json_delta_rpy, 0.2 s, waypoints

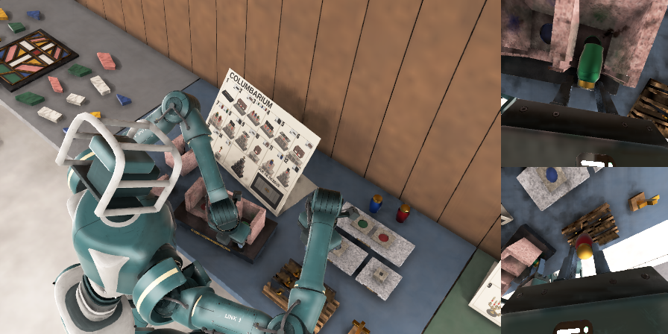R 403 -311 207, -1 0 -100, -2 -100 0, 28. L 306 -89 57, 23 10 -97, 43 -90 1, 40. Base. Camera -144 -752 1308, 39 53 -75, 83 -56 4

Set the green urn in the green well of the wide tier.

{"right": {"position": {"x": -0.1, "y": 0.0, "z": -0.2}, "grip": 0.20}, "left": {"position": {"x": 0.2, "y": 0.0, "z": -0.2}, "rotation": {"roll": 0.5, "pitch": 0.0, "yaw": 0.5}, "grip": 0.11}, "base": {"forward": 0.3, "left": 0.3, "turn_left": 0.0}}
